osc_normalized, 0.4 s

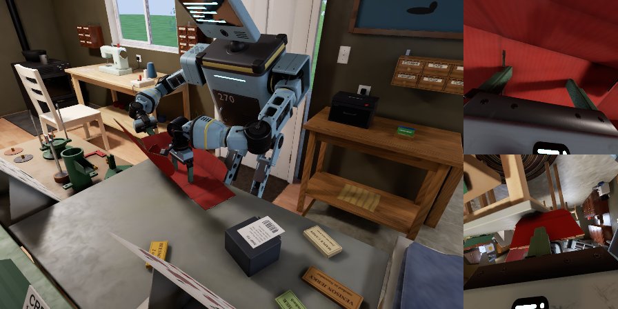R 371 -300 862, 21 88 -42, -97 24 1, 0. L 467 -12 815, 1 0 -100, -24 -97 0, 109. Base. Camera 1112 695 1424, -72 -50 -48, -58 81 2

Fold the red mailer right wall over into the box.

[0.047, 0.201, 0.284, -0.156, 0.041, -0.001, 1.00, 0.000, 0.000, 0.000, 0.000, 0.000, 0.000, -0.99, 0.000, 0.000, 0.000]
